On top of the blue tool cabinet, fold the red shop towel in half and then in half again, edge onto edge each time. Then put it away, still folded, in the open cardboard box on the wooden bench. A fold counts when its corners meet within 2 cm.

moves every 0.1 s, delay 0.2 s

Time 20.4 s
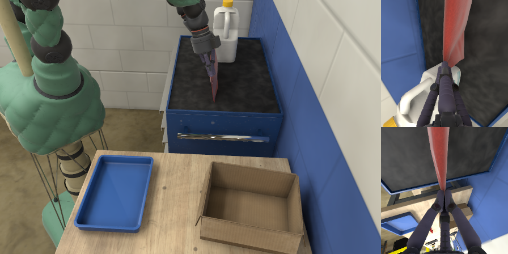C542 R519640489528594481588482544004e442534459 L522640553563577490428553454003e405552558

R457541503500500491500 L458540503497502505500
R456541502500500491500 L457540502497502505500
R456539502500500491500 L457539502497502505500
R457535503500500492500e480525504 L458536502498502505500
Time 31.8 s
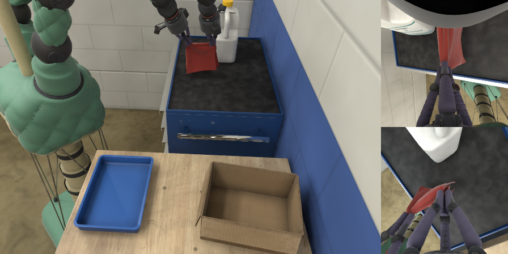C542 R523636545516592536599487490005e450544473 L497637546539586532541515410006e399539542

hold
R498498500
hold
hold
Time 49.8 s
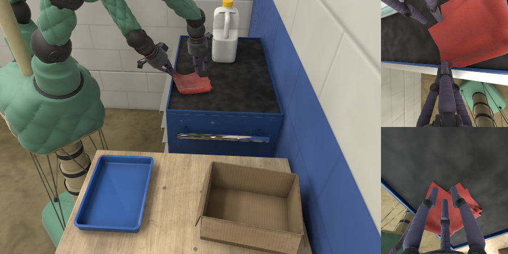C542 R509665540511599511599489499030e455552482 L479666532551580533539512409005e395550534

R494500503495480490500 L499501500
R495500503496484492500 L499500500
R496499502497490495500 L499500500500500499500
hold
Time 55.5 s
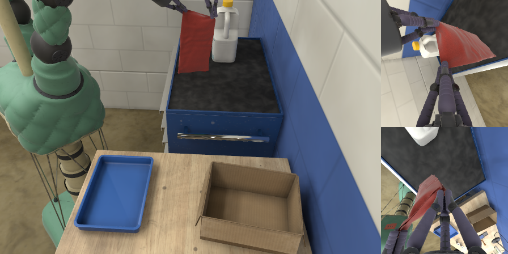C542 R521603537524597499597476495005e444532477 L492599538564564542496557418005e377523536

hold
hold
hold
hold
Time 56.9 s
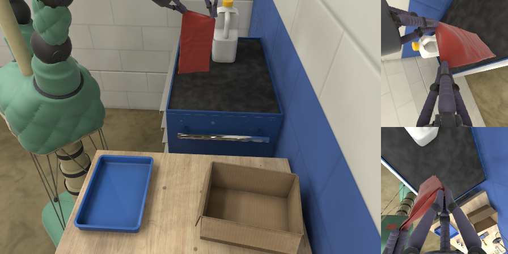C542 R521604537524597501597476494005e444532476 L492599538564565541496556417005e376523536

R499499495520501499500 L499503503478500501500
R499499495520501499500 L499503503478501501500
R499499495520501499500 L499503503478501501500
R499498495518500499500 L499502503480501501500
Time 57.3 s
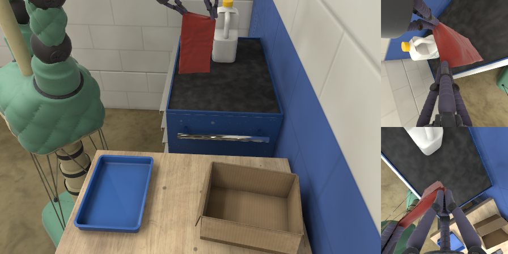C542 R522604535525595516597476491005e440530468 L492600538563572528495540409005e375522541

R499498496513500499500 L499500502486500500500
hold
R499498499 L499499500
hold
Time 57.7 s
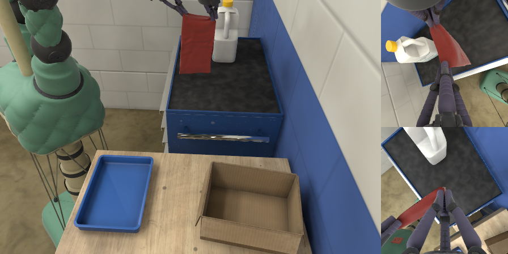C542 R522604534526589537596478485005e437528461 L493602540562578509494517402005e374521547

hold
hold
hold
hold
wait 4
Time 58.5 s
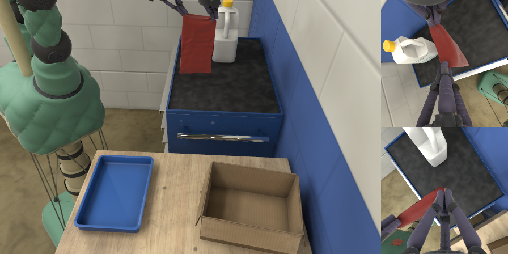C542 R522604533527588539596478484005e437528460 L493602540562578508494514401005e374521547

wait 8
R497503493 L498503492
R497509484 L497509483
R496516472 L496515470
R495519462501500500500 L496519460
R495520455 L496520453
R495519452 L495520450
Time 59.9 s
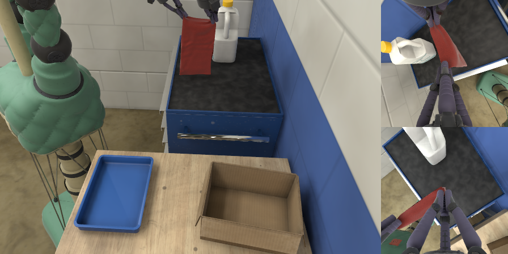C542 R522606530527588539596478484005e436528458 L493604536562578508494514401005e375522545

R495519451 L495519449
R496520451 L495519449
R496520451 L495521450
R496522452 L496523451
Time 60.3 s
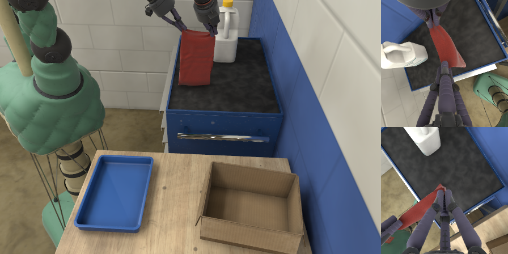C542 R521613515526588540596478484005e432528452 L492611520562578508494514401005e378524538

R495526453 L495526452
R496529455 L496529454
R496532458 L495532457
R496535460 L496535459e517519472
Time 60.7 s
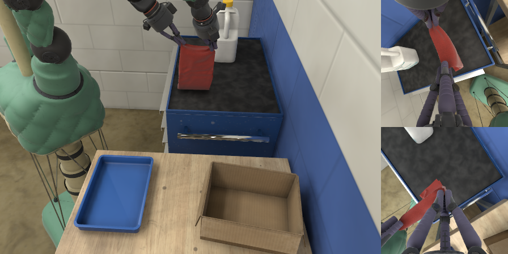C542 R520620502526588540596478484005e430528448 L491618507562578508494514401005e382528529

R496536464 L496536464
R496535468 L496536468
R497531474 L497531474
R497524480 L497524480
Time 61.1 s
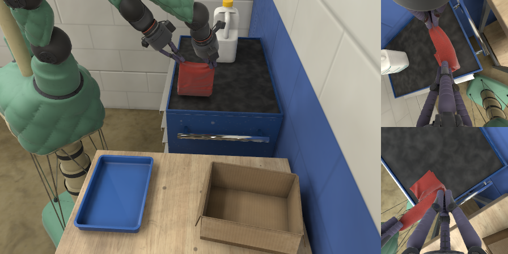C542 R519632487526588540596478484005e431531445 L490630491562578508495514401005e387534520

R497515488 L498514487
L497507494
R498501498 L498501498
L498500500499500500500
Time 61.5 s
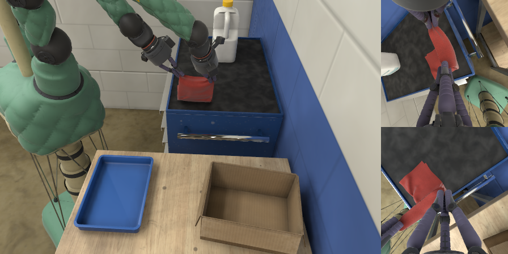C542 R519641480526588540596478484005e434534444 L490639484562578508494514401005e390539514

L498499500
hold
hold
R498502504497499500500 L498503505500499500500
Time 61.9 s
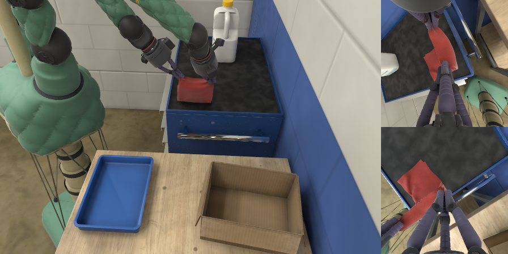C542 R519642479526588540596478484005e434534443 L490639484562578507494514401005e390540514

R498508509494498500500 L497509510500498500500
R497517516490497500500 L496519519
R497525523488497500500 L496526525500497500500
R496530527487497500500 L496531529499497500500
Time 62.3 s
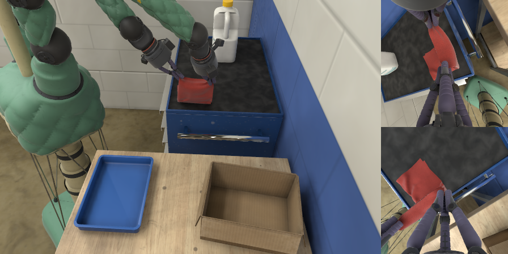C542 R519643480526589538596478485005e435534444 L490641485562578508495514401005e390540514

R496532529487497500500 L496533531499497500500
R496533530489498499500 L495534532498497499500
R497532531490498499500 L495535533
R497532532491498499500 L495534533498498499500
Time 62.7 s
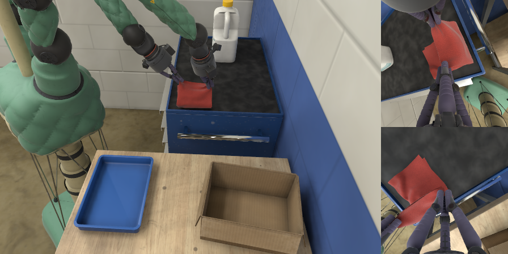C542 R518652488524593526597477492005e441538449 L489650493561578509498513401005e392545518

R497530533492498499500 L496533534498498500500
R497527533494499499500 L496529535
R497521534496499499500 L496523535498499500500
R497515530 L496515531
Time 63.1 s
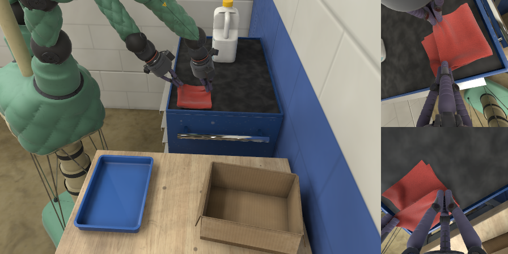C542 R518664499524596516597476497005e446545456 L488663505562578509501511401005e393552524

R498509525 L496509526
R498504517 L497504517499500500500
hold
hold
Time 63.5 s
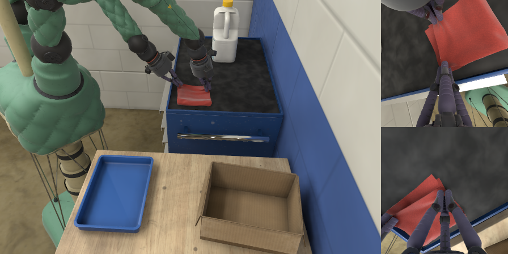C542 R517669508524596514597476498005e449550463 L488668514562578508501509400005e393557531

hold
hold
R498498504495500500500 L497497504500499500500
R498498507491500500500 L497496508
R498498507491500500500 L497496508
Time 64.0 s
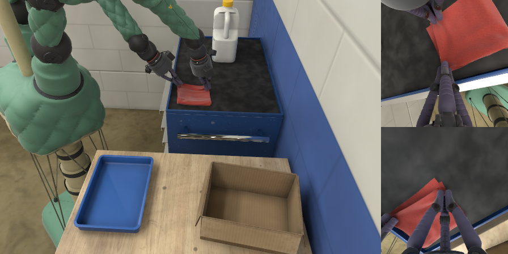C542 R517670510524596514597476498005e450551464 L487669516561579508501509400005e393558533

hold
hold
R499498500
hold
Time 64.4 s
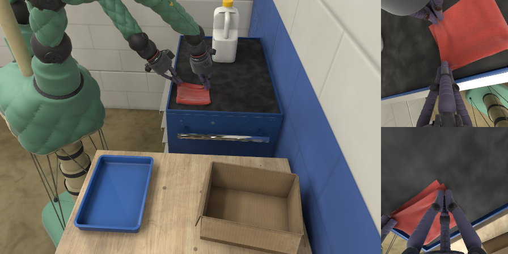C542 R517670511524597506597476500005e450553467 L487668518561579508502509400005e392557534

hold
hold
hold
R499498500500500500539 L498498500500500500512
hold
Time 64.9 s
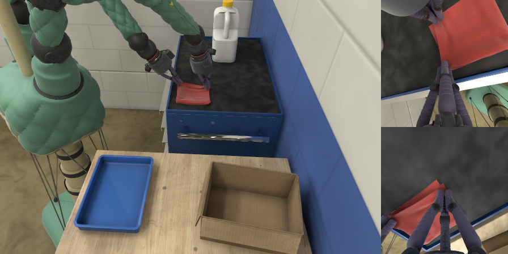C542 R517670512524597506597476500005e450553468 L487668518561579508502509400005e392557534

hold
hold
hold
hold
hold
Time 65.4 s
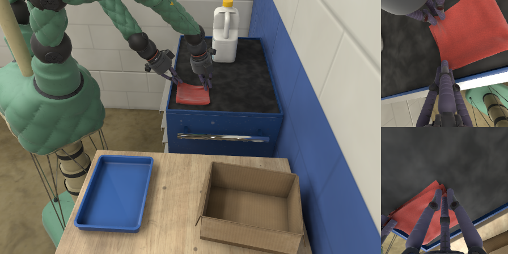C542 R517670511524597506597476500021e450553468 L487668518561579508502509400013e392557534

hold
R498494500500499500500 L496496500
R498486500500498501500 L492491499
R497477498500495503500 L486484500
R494471493501489505500 L481477502
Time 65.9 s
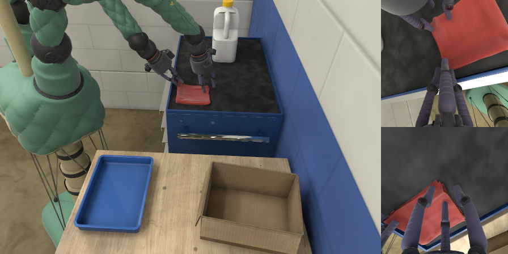C542 R517670511524597506597476500044e450553468 L487668518561579508502509400017e392557534

R489472488501482510500 L478476504
R486478482502473514500e512482485 L478477507e483478507
R483485478503466518500 L479480510e485481509
R482490475503463521500 L480481512e484482510
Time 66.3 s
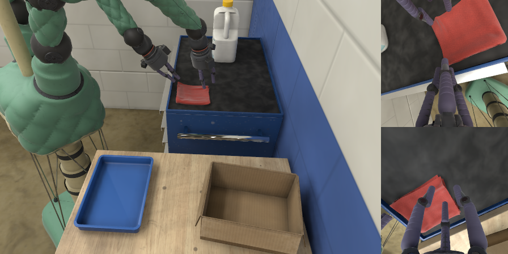C542 R516663510518598508598481510044e449548465 L482662518561579508502509400017e387552535

R481492475503461521500 L480483513e482483511
R481493475503460522500 L480483512e482484510
R480496474504462521500 L480483513e485485510
R478499472503464519500 L481482513
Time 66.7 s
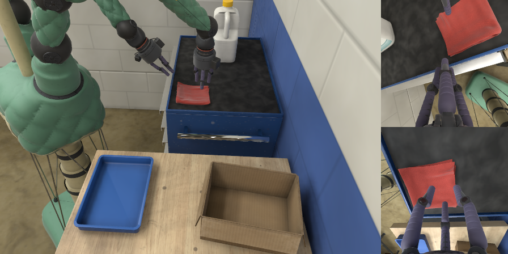C542 R512659503497599512592497540044e454545461 L477657521561579508502509400017e381545538

R478503472503469517500 L483483512
R481505475502475513500 L485486510
R485504482501482510500 L488489507
hold
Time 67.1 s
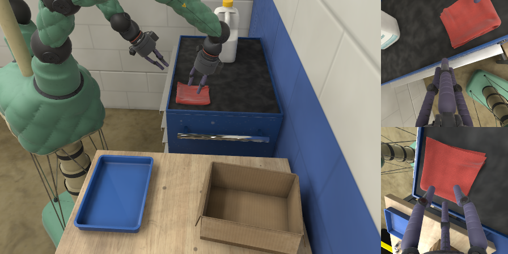C542 R505659494469595509563514576044e460549460 L471652526561579508502509400017e375540541

hold
hold
hold
hold
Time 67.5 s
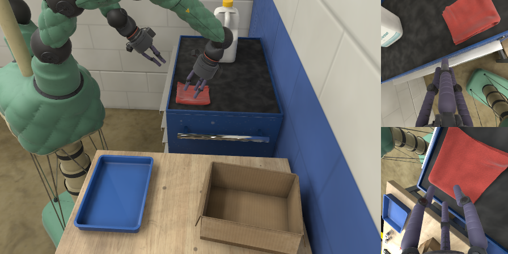C542 R502660490460592504550518585044e462551459 L468649527561579508502509400017e373538542

R496514498
R493528497
R493533497
R495527498501499500500
R498516499
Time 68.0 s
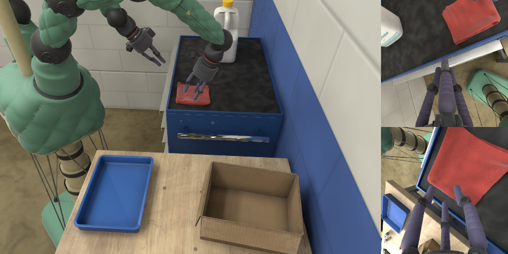C542 R501662489459591504549518585044e463553459 L468649527561579508502509400017e373538542

R498509500
hold
hold
hold
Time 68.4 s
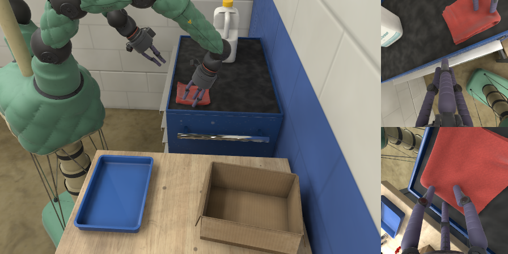C542 R501670489459591504548517586044e465556460 L468649527561579508502509400017e373538542

R497504500499500500460
R497504500499500500460
R497503500499500500460
hold
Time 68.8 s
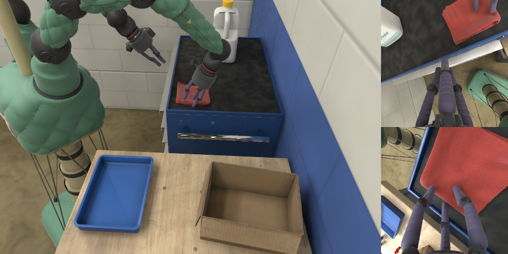C542 R501670489460591504549517586044e465557460 L468649527561579508502509400017e373538542

hold
R497502499499500501490
R497501499499500501492
R497502500499500500490
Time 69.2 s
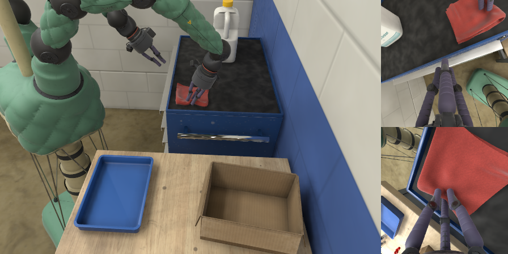C542 R501671489460591504549517586017e465557460 L468649527561579508502509400017e373538542

R497503500499500500490
R496503500500500500490
R496503500500500500490
R496502499500500500492
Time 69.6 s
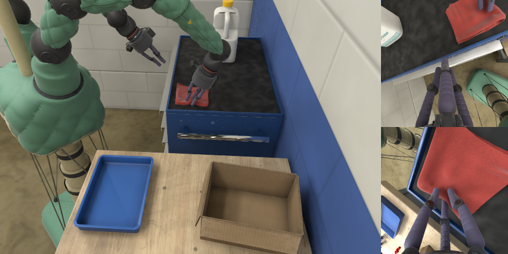C542 R501671489460591504549518586023e465557460 L468649527561579508502509400017e373538542

R496502500499500500493
R496503500499500501493
R496503500499500501493
R496503500499500501495
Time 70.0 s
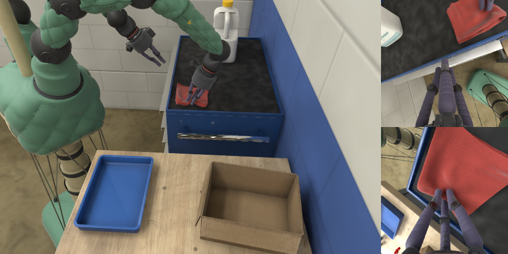C542 R501671489460592504549517586012e465557460 L468649527561579508502509400017e373538542

hold
hold
R496503500500500500500
hold
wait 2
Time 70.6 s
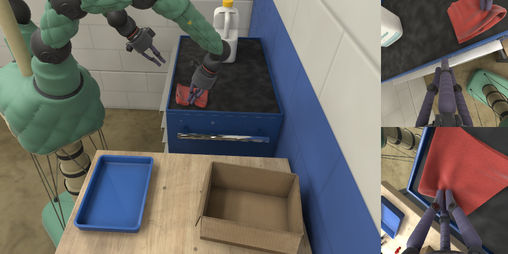C542 R500671489459591504549518586007e465557460 L468649527561579508502509400017e373538542

R497491498500502500500
R498478496500503499500
R500459493500506498500
R502442491501508497500
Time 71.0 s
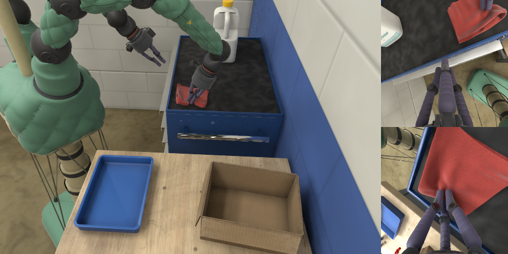C542 R500671489459591505549517585007e465557460 L468649527561579508502509400017e373538542

R503432490501509497500
R503428488501510497500
R504427487502510497500
R506428483502510497500
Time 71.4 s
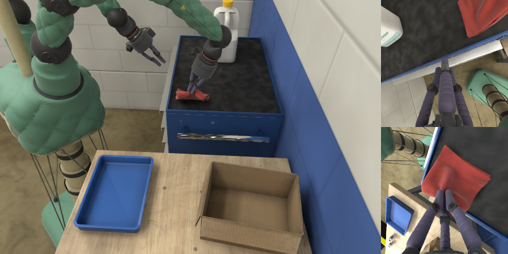C542 R501654486463593509557515581007e459547456 L468649527561579508502509400017e373538542

R509433474502512497500
R513440464502515496500
R517453453503520494500
R521467444504525493500
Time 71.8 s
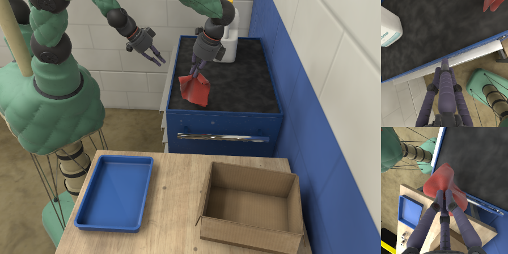C542 R504632480468594515567511574006e449536450 L468649527561579508502509400017e373538542

R523480438504527492500
R525489435504527492500
R526494433504526491500
R526497432504525491500
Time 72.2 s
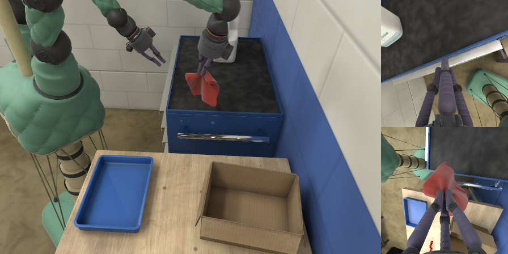C542 R511623462480595526584503554006e442530443 L468649527561579508502509400017e373538542

R526498432504525491500
R526498431503525492500
R526498431503525492500
R527498431503525492500
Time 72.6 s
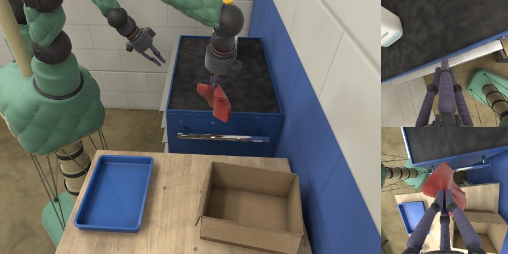C542 R520622441497594534595493529006e441531436 L468649527561579508502509400017e373538542

R527499432504525491500
R526498432504526491500
R526498431503526491500
R526498431503526491500
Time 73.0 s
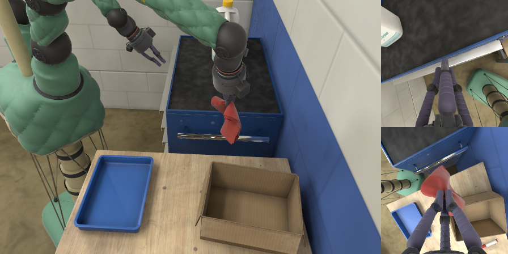C542 R529622419514592536599484502006e442535429 L468649527561579508502509400017e373538542

R527498431503526491500
R527498431504526491500
R527498431504526492500
R527498432504526491500
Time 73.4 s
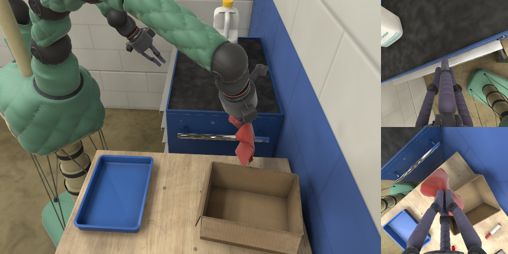C542 R536622400530589533594476477006e445540421 L468649527561579508502509400017e373538542

R525498437503524492500
R522498444503522492500
R518498454502518494500
R513498465502514495500
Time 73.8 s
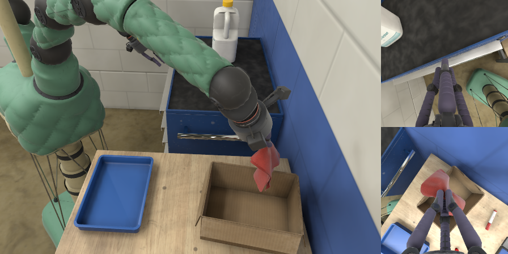C542 R546622376548584526580470449006e448548413 L468649527561579508502509400017e373538542

R508498479
hold
hold
hold
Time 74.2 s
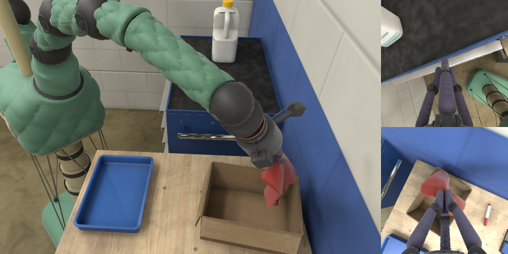C542 R550622366555581520571468437006e450555408 L468649527561579508502509400017e373538542

R498498500
hold
hold
hold
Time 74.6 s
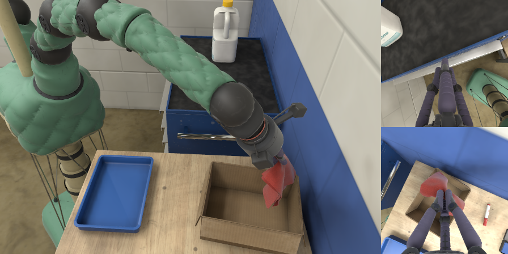C542 R551622365555581520570467437006e450555408 L468649527561579508502509400017e373538542

hold
hold
hold
hold
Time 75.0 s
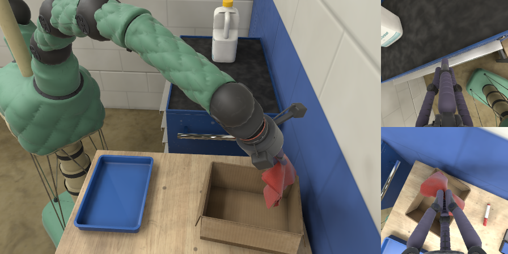C542 R551622365555581520570467437006e450555408 L468649527561579508502509400017e373538542

hold
hold
hold
hold
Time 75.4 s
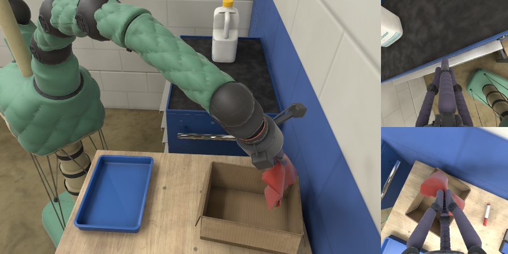C542 R551622365555581520570467437006e450555408 L468649527561579508502509400017e373538542

hold
hold
hold
hold
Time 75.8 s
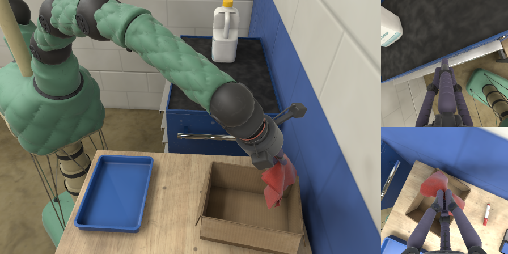C542 R551622365555581520570467437006e450555408 L468649527561579508502509400017e373538542

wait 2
R501510500500501500500
R504522500
R506536500500501501500
R508543500501500502500
